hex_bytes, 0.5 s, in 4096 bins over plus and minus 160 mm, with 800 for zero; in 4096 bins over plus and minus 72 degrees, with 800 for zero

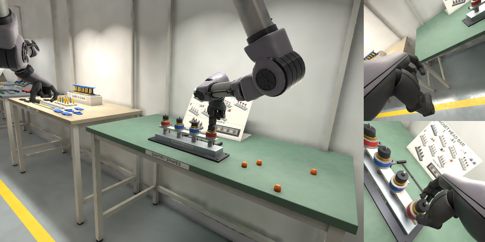R 146 233 928, 0 100 0, 22 0 98, 36, tips 13 23 124, 23 74 125, 5 74 125, -12 42 57, -28 40 52. L -599 170 934, 0 100 0, -35 0 -94, 26, tips 16 -18 109, 23 -75 110, 5 -43 74, -11 -40 66, -27 -38 59. Base. Camera 1235, 1 23 97, 100 -5 0

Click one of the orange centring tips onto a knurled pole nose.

78B7C06C880080080F8DF8008008007FC7E08038007ED8018037F683C7FF7F6836800800800800800800B9C800800800800800800800800800800800800800800800800800800
